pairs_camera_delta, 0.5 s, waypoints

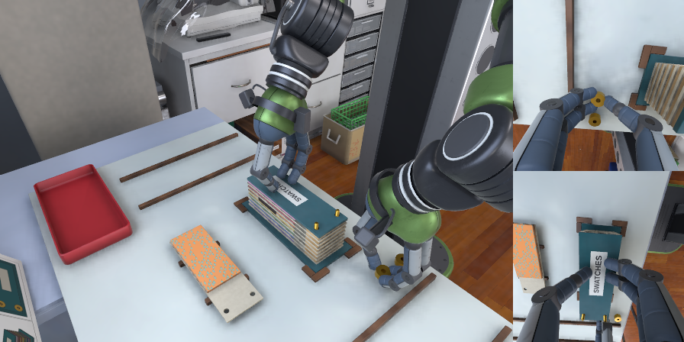R 38 11 571, 3 80 60, 69 -45 57, 17, tips 0 -17 145, 12 16 146, -12 17 146. L 177 135 495, 3 80 60, -60 -47 65, 7, tips 0 15 145, 12 -11 146, -12 -8 147. Base. Camera 446, -3 -80 -60

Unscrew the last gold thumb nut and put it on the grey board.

R: position x=+0 y=+2 z=+2 rotation rx=+0.1 ry=+0.0 rz=+0.0 grip=+2 thumb thumb_x=+0 thumb_y=+0 thumb_z=-1 index index_x=+0 index_y=+1 index_z=+0 middle middle_x=+0 middle_y=+0 middle_z=+0 | L: position x=+1 y=+6 z=+5 grip=-7 thumb thumb_x=+0 thumb_y=-4 thumb_z=-1 index index_x=+0 index_y=+3 index_z=-1 middle middle_x=+0 middle_y=+3 middle_z=-1 | base forward=+0 left=+0 turn_left=+0.0
